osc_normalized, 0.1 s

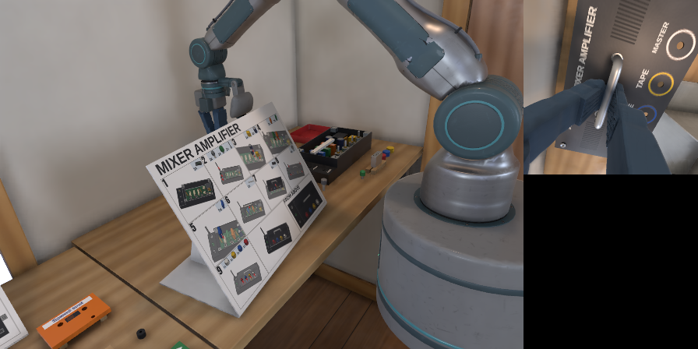R 665 22 938, 0 -1 -100, -100 -1 0, 9. Base. Camera -46 691 1282, 58 -69 -43, -78 -62 -7

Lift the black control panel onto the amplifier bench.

[0.007, 0.152, -0.022, 0.003, 0.005, -0.017, 0.99, 0.000, 0.000, 0.000]
